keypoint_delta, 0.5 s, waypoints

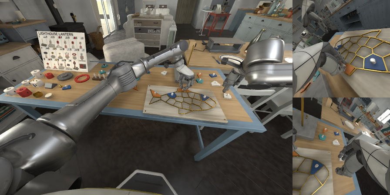R 421 332 401, 0 100 0, 63 0 77, 35, tips 14 25 134, 26 76 135, 7 77 135, -11 44 71. L 247 415 497, 8 100 -4, -81 9 58, 3, tips 17 -39 134, 26 -59 136, 6 -57 135, -11 -47 60. Base. Head 7 45. Camera 441, 0 71 70, 100 0 0

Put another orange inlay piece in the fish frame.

R500500500497500497503500504t500500500i500500500m500500500r500500500 L501495500489502508512499492t499509500i500490500m500489500r500501503 B500500500
